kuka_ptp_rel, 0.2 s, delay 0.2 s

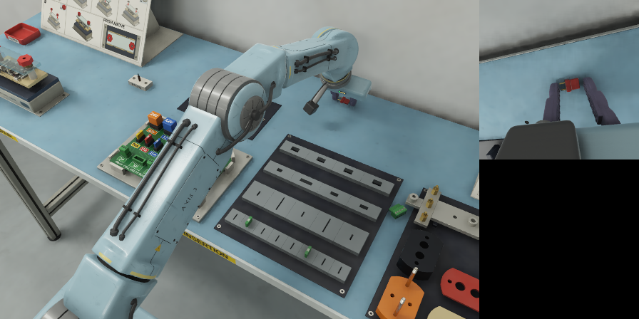R joints 2 59 -8 51 -2 55 -26, 820 -62 12, 40 0 -92, 0 -100 0, 34. Torso joints 425. Camera 12 -327 703, 55 39 -74, 53 -84 -5

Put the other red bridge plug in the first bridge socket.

GRIP(0.0)
